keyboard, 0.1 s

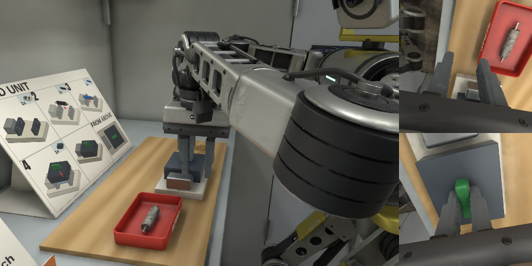R -27 294 660, 0 100 0, -99 0 16, 13. L 1 232 460, 0 100 0, -99 0 16, 31. Base. Camera 376, 1 33 94, 100 -3 0

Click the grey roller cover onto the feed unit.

R> f2 x13
